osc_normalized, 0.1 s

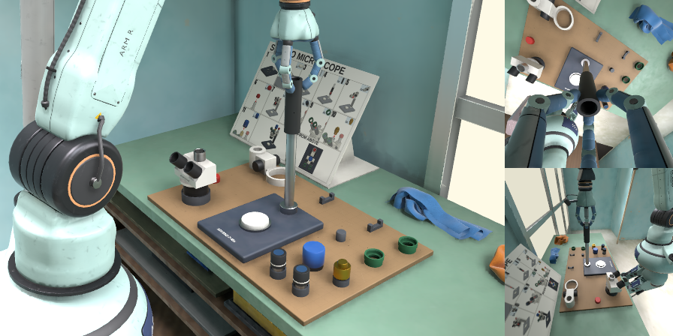R 410 279 327, 2 -5 -100, 38 -92 6, 28, tips 0 -23 146, 19 10 146, -20 11 146. Base. Camera 40 -801 701, 23 87 -44, 97 -25 1

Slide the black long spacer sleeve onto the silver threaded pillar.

[-0.002, 0.004, -0.094, -0.113, -0.052, 0.000, 0.81, 0.000, 0.000, 0.000, 0.000, 0.000, 0.000, 0.000, 0.000, 0.000, 0.000, 0.000, 0.000]
